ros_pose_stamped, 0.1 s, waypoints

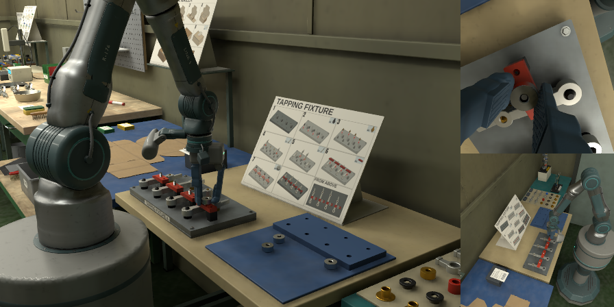R 394 64 66, -1 -1 -100, -70 72 0, 26. Base. Camera -344 -984 560, 60 75 -28, 78 -63 -3
pose: {position: {x: 0.3940, y: 0.0638, z: 0.0657}, orientation: {x: 0.376, y: -0.927, z: 0.002, w: 0.007}}
gripper: {position: 0.0260}
base: {forward: 0.0000, left: 0.0000, turn_left: 0.000}

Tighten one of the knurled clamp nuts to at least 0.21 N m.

pose: {position: {x: 0.4000, y: 0.0676, z: 0.0656}, orientation: {x: 0.127, y: -0.992, z: 0.000, w: 0.003}}
gripper: {position: 0.0000}
base: {forward: -0.0009, left: 0.0001, turn_left: 0.000}
